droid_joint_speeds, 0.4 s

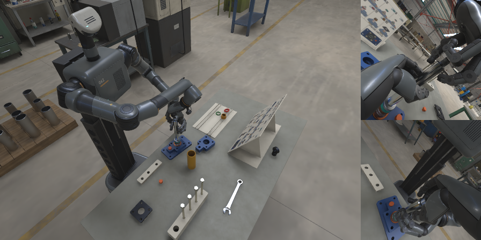R joints 82 17 -75 78 116 -102 -112, 438 73 1023, 0 -1 -100, -98 -18 0, 38, tips 16 20 123, 26 74 124, 6 74 125, -13 40 67. L joints -12 42 -23 114 132 -22 -13, 438 63 961, 4 -100 -4, -100 -4 1, 28, tips 17 -25 124, 26 -69 125, 6 -69 125, -13 -40 67. Torso joints 758. Base. Camera 863 -628 1839, -35 62 -70, 90 44 -6

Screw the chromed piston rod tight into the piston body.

[0.00, 0.00, 0.00, 0.01, 0.00, 0.00, 0.01, 0.64, 0.002, 0.005, 0.000, 0.000, -0.003, 0.000, 0.000, -0.009, 0.000, 0.000, 0.000, 0.000, 0.00, 0.00, 0.00, 0.00, 0.00, 0.00, 0.00, 0.71, 0.000, 0.000, 0.000, 0.000, 0.000, 0.000, 0.000, 0.000, 0.000, 0.000, 0.000, 0.000, 0.000, 0.000, 0.000, 0.000]
